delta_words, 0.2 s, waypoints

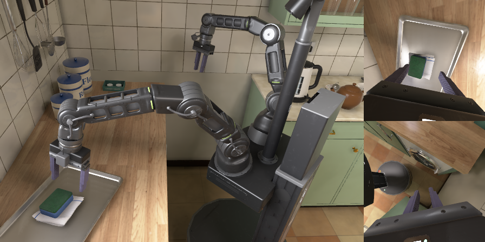R 130 649 1422, -13 98 -12, -74 -1 67, 30. L -330 703 626, -18 98 -7, 94 16 -32, 92. Camera 824, 3 58 82, 100 -5 0

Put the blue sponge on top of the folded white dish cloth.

R right 0 L right 41 up 26 away 15 tipaway 0 open 18
